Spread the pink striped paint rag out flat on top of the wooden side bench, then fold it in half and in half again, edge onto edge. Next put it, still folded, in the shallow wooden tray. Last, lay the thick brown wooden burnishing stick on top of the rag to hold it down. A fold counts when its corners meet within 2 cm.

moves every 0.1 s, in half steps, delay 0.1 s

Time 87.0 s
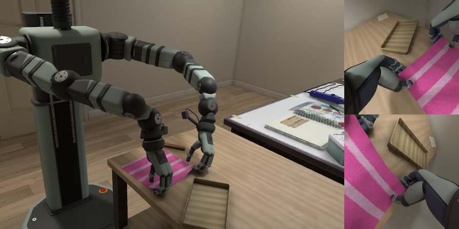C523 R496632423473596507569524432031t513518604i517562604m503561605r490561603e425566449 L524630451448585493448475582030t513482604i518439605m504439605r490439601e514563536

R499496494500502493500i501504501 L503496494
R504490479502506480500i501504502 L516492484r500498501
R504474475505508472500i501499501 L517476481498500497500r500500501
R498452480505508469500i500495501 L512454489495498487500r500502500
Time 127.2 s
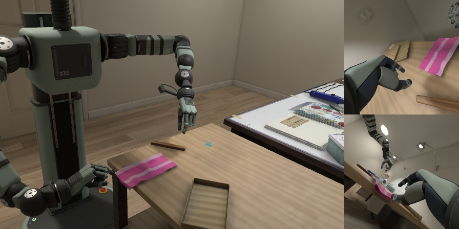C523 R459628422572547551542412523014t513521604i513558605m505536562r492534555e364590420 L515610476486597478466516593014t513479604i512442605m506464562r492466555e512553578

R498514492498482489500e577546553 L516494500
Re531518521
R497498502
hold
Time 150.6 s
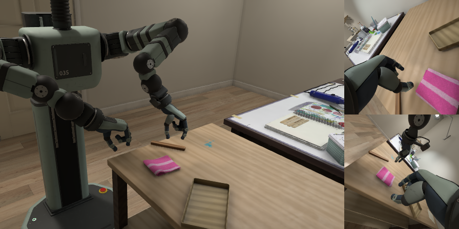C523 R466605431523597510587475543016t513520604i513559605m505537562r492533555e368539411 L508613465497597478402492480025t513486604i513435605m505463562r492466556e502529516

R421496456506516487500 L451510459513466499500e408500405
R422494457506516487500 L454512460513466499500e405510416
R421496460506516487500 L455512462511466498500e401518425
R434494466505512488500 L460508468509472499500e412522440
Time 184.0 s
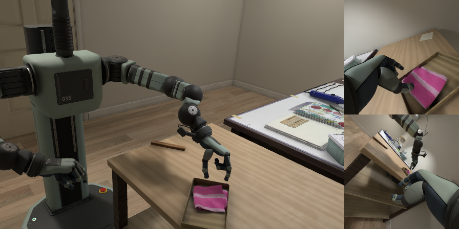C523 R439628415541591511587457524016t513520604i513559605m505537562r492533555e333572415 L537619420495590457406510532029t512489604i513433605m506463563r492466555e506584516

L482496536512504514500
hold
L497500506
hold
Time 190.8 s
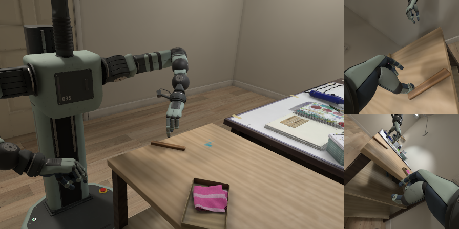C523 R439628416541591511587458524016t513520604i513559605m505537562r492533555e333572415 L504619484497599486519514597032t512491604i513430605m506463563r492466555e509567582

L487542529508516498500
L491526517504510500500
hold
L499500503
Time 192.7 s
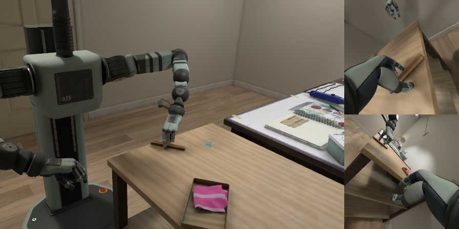C523 R439628416541591511587458524016t513520604i513559605m505537562r492533555e333572415 L502633489499600497531503595025t513487604i513434605m506463563r492466555e511569580

Lt500496500i500505500
Li500505500
Lt500497500i500505500
Lt500497500i500505500
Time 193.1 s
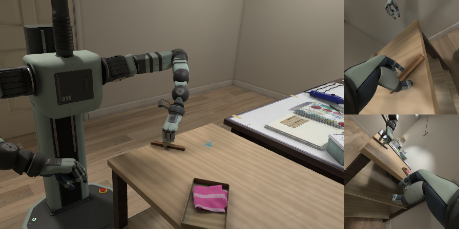C523 R439628416541591511587458524016t513520604i513559605m505537562r492533555e333572415 L502633489499600497531503595018t513482604i513440605m506464563r492466555e511569580

Lt500496500i500505500
Lt500496500i500506500
Lt500496500i500506500
Lt500496500i501506500
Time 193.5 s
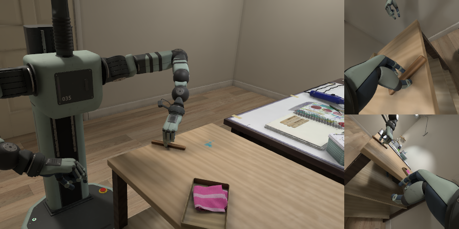C523 R439628416541591511587458524016t513520604i513559605m505537562r492533555e333572415 L502633489499600497531503595012t513479604i513446606m506463563r492466555e511569580

Lt500498500i501504499
Lt501487496i503514494m500500498r500500499
Lt502477491i504523489m500500497r500500497
Lt503472489i505526487
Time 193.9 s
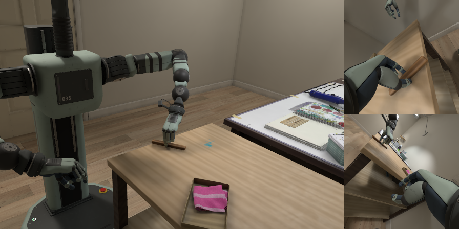C523 R439628416541591511587458524016t513520604i513559605m505537562r492533555e333572415 L502633489499600497531503595009t513478605i514449605m506463562r492466555e511569580

Li504525488m500500497
Lt503473489m500500497r500500498
Lr500500498
Lm500500497r500500498
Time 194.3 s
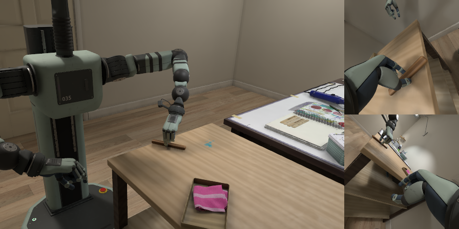C523 R439628416541591511587458524016t513520604i513559605m505537562r492533555e333572415 L502633489499600497531503595007t513476604i513450605m506463559r492466552e511569580

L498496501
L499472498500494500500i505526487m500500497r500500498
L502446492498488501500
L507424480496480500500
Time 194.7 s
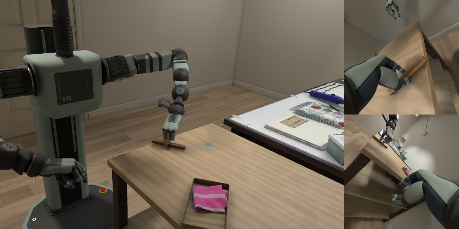C523 R439628416541591511587458524016t513520604i513559605m505537562r492533555e333572415 L502631489499600497529503596007t513476604i513450605m506463555r492466550e510568580

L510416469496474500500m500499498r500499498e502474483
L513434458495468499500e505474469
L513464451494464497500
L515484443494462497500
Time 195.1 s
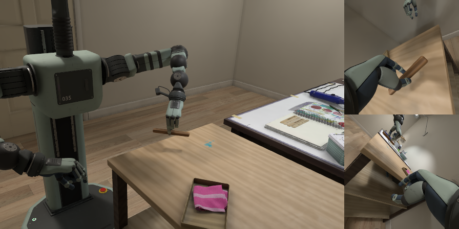C523 R439628416541591511587458524016t513520604i513559605m505537562r492533555e333572415 L504617484500600494514506599007t513476604i513450605m506463553r492465548e511563578

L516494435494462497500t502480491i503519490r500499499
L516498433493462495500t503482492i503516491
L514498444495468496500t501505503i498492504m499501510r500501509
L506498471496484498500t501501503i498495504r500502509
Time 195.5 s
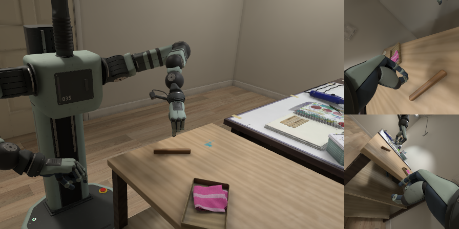C523 R439629415541591511587458524016t513520604i513559605m505537562r492533555e333572415 L508614469505599490484511598000t511467602i515461602m506462553r492464547e512557565

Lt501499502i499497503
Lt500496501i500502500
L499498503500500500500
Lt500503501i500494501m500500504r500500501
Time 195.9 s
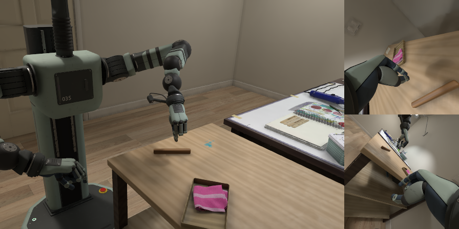C523 R439628416541591511587458524016t513520604i513559605m505537562r492533555e333572415 L509614465506599489477512596000t512467604i514456606m505463562r492466555e513556561

Lt500518503i498478503m499496519r500501513
Lt500530502i502464501m499477537r498489535
Lt501534499i502468499m499457537r497464545
Lt501525497i503477497m501458523r496443531
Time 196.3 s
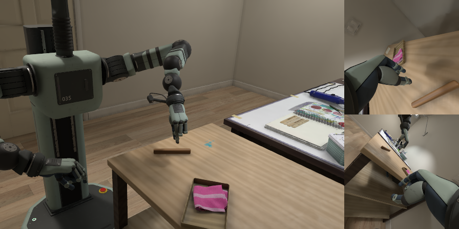C523 R439628415541591511587458524016t513520604i513559605m505537562r492533555e333572415 L509614465506599489477512596022t512482608i513436608m504460583r492467571e513556561

Lt501518496i502489497m499468506r499459512
Li502492498m499484500r501480500
Lm499491499r501491498
hold
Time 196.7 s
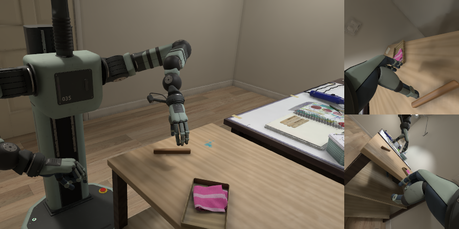C523 R439628415541591511587458524016t513520604i513559605m505537562r492533555e333572415 L509614465506599489477512597081t513508604i517415606m504414606r489416603e513556561

Lt500497501i501500500m500500499r500499499
L498510513503502501500t500491501i500504501m500504500r500505500
L496522525506506503500t500488501i500508500m500508500r500509500
L496534537510508506500t499488500i500509499m500510500r500510500
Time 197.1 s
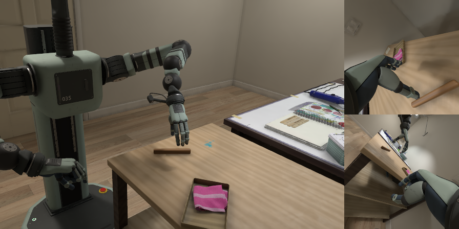C523 R439628415541591511587458524016t513520604i513559605m505537562r492533555e333572415 L509615466506599490477511597081t513507604i518415606m503412605r489413602e513556561

L495538542511510507500t499489500i500507499m500511500r500511500
L494536541510510506500t500495500i500506499m500511500r500506500
L494530534509508504500t500496500i500505500m500505500r500506500
L496518521506506503500i500505500m500505500r500504500
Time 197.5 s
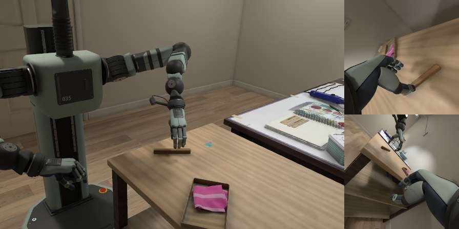C523 R439628416541591511587458524016t513520604i513559605m505537562r492533555e333572415 L508622474502600497483503599056t512493605i517425605m503425605r489426602e513559566

L496506509t500493500m500501500
L499500503t500501500i500501500r500501500
Lt500501500m500501500
Lt500502500i500501500m500502500
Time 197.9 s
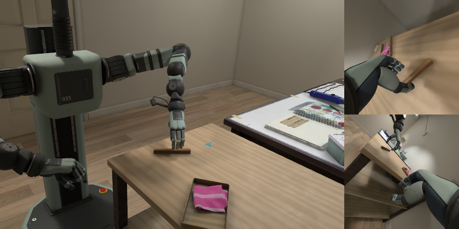C523 R439628415541591511587458524016t513520604i513559605m505537562r492533555e333572415 L508625477500600500486500599048t513490605i517430605m503429605r489429602e513560568

hold
L498504501m500501500
L494516501500506500500
L491526501500510500500
L495528499
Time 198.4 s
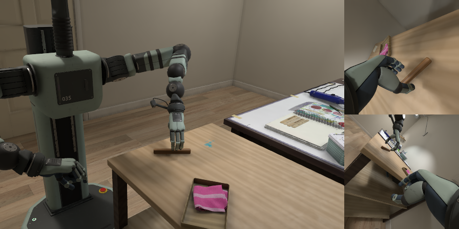C523 R439628416541591511587458524016t513520604i513559605m505537562r492533555e333572415 L507627477500600500489500599049t513492605i517430605m504430605r489429602e513561567

L497524499500502500500
L498522501
L497518502
hold
